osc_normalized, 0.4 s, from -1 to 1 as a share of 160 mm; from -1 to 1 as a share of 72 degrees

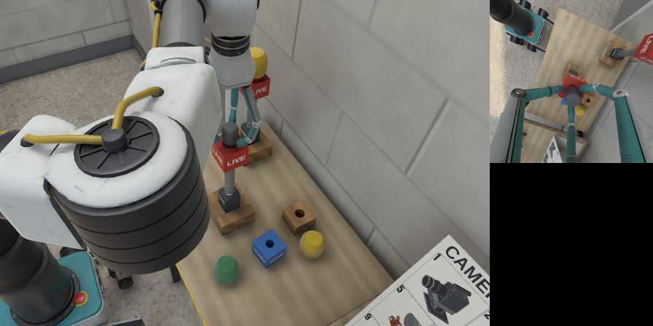R 529 -159 291, 0 0 -100, 100 -8 0, 39, tips 0 -26 199, 23 13 199, -23 13 199. Camera 305 -649 864, 30 56 -77, 90 -43 3

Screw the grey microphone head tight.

[0.009, -0.001, 0.000, 0.002, 0.002, 0.668, 0.54, 0.000, -0.007, -0.001, 0.000, 0.000, 0.000, -0.004, 0.007, -0.002]
